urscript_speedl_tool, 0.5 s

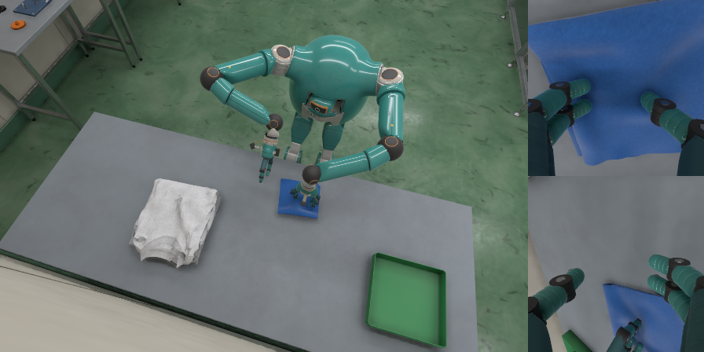R 6 1120 602, -18 77 -62, 22 64 73, 64, tips 0 -41 145, 12 40 147, -12 40 147. L 186 1199 522, 0 100 0, -94 0 35, 50, tips 0 34 145, 12 -33 146, -12 -33 147. Base. Camera 1218, 1 88 47, 100 -1 0

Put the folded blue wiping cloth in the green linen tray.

speedl(in_tool([0.000, 0.000, 0.000, 0.00, 0.00, 0.00]), a=5) # right
rq_move(125) # right
set_thumb([0.000, 0.000, 0.000]) # right
set_index([0.000, 0.000, 0.000]) # right
set_middle([0.000, 0.000, 0.000]) # right
speedl(in_tool([0.000, 0.000, 0.000, 0.00, 0.00, 0.00]), a=5) # left
rq_move(154) # left
set_thumb([0.000, 0.000, 0.002]) # left
set_index([0.000, 0.000, 0.000]) # left
set_middle([0.000, -0.002, -0.001]) # left
set_base([-0.007, 0.000, 0.000])
